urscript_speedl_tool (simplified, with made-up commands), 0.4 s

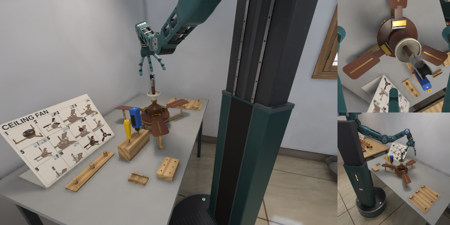R -112 161 1025, 19 98 -8, 14 -10 -98, 148, tips 0 -85 153, 73 42 152, -73 42 152. Base. Camera 1249, -1 41 91, 100 3 0

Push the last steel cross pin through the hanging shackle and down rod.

halt
